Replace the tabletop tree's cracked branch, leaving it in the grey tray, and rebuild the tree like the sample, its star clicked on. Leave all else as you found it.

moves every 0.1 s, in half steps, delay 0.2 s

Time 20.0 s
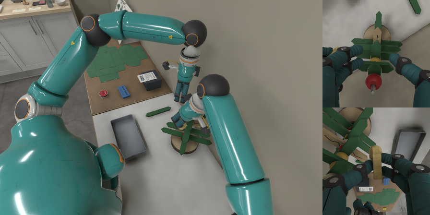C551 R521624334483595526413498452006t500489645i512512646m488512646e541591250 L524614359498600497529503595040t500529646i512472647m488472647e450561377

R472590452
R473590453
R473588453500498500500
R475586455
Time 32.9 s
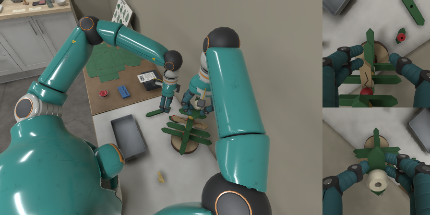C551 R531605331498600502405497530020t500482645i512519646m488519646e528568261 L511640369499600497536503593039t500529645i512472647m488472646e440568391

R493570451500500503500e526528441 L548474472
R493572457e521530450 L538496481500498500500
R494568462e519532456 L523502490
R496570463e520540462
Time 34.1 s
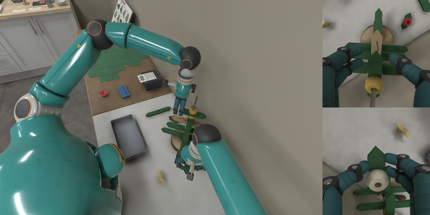C551 R529653304496600503405495530020t500482645i512519646m488519646e542589229 L523632360499600497530503595039t500529645i512472647m488472646e451566380

R509568476502500501500e505530478
R507572478
R509570479
R512568479
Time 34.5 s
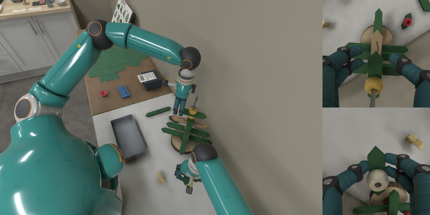C551 R530669298495600503405494530020t500482645i512519646m488519646e543596224 L523633360499600497530503595039t500529645i512472647m488472646e451566381

R509570482i500484495m500483493
R508570486 L500500500
R505562491
R501548496
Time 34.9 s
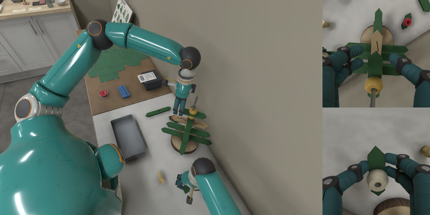C551 R532685294495600503405494530020t500482645i512519646m488519646e544604221 L523632360499600497530503595039t500529645i512472647m488472646e451566381

R500526500
hold
hold
hold
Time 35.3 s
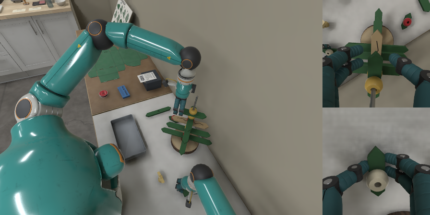C551 R532694293495600503405494530020t500482645i512519646m488519646e544610221 L523632360499600497530503595039t500529645i512472647m488472646e451566381

hold
R500512500e501500506 L514506496
R498522499497500500500t500515494i500488496m500487495 L526512490t500496500i500504500m500504500
R501518498t500505499i500496499m500496499 L529514489i500505500
Rt500499500i500501500m500501500 L523510493t500495500i500505500m500504500
Rt500497500i500502500m500502500 L511504496t500496500i500505500m500504500
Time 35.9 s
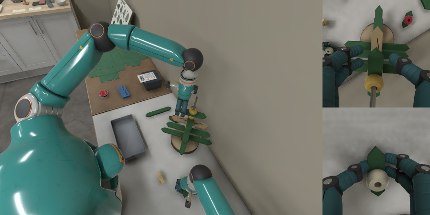C551 R532696293495600503405494530020t500482645i512519646m488519646e545610222 L525634359499600497530503595038t500528645i512473647m488473646e454568379

Rt500496500i500503500m500502500 Lt500496500i500505500m500504500
Rt500495500i500503499m500503499 Lt500496500i500505500m500504500
R500500500t500485501i500512500m500512500 Lt500496500i500505500m500504500
R500484500t500481501 Lt500501500i500501500m500504500
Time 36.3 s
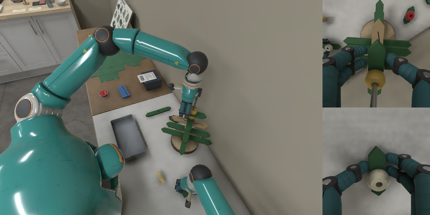C551 R532697293495600502405494530025t500480645i512522647m488522646e545611223 L528635358499600497530503595027t500523645i512479647m488478646e457569377

R500468500t500481500 Lt500501500m500504500
R500460500t500493500 L500500500t500495498i500504498m500502499
R500462500t500501500 Lt500485495i500511496m500507497
R498478499 Lt500478491i500516494m500513495
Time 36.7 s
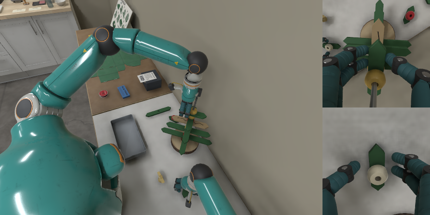C551 R532693293495600502405494530052t500463645i512532647m488532646e544609222 L528635358499600497530503595024t500522646i512481647m488481647e457569377

Rt500503500 Lt500478491i500517494m500515495
hold
Rt500501500 Lt500480492
hold
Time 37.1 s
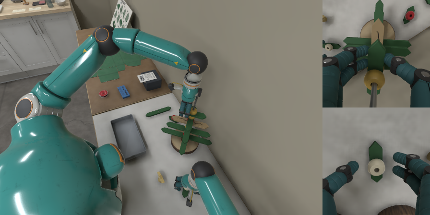C551 R532688293495600502405494530053t500464645i512534647m488534646e544606221 L528635358499600497530503595020t500519645i512482646m488481646e457569377

L500498500
L500484500
L500468500
L501448498
L500434497
